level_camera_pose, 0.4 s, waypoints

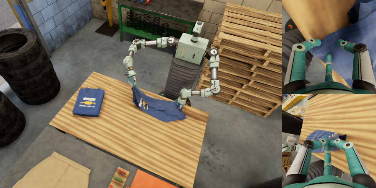R -10 1325 1118, 29 61 -73, -47 76 45, 0, tips 0 -8 144, 2 8 143, -6 -2 142. L 499 1587 1056, 0 100 1, -20 0 -98, 49, tips 0 32 146, 29 -16 146, -28 -17 146. Base. Camera 1604, 3 80 60, 100 -4 0
R497831530529561427453576545000t500500500i500500500m500500500 L625897514500600501480500402049t500500500i500500500m500500500 B500500500

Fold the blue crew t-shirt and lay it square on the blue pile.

R497831529529561427453576545036t500528479i473477470m532487470 L625898514500600500480500402005t500479493i475514489m524515489
